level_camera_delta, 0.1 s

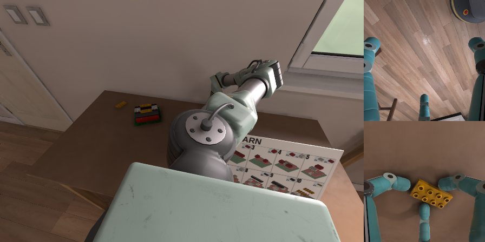R 181 642 638, 0 100 0, -35 0 -94, 49, tips 0 -32 132, 28 16 133, -28 16 132. L -157 318 -667, 0 100 0, 21 0 98, 142, tips 0 82 147, 71 -41 147, -71 -41 147. Base. Head -78 47. Camera 1404, 0 73 68, 100 0 0

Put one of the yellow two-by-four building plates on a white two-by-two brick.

R500501500500500500500t500500500i500500500m499501500 L500500500 B500500500
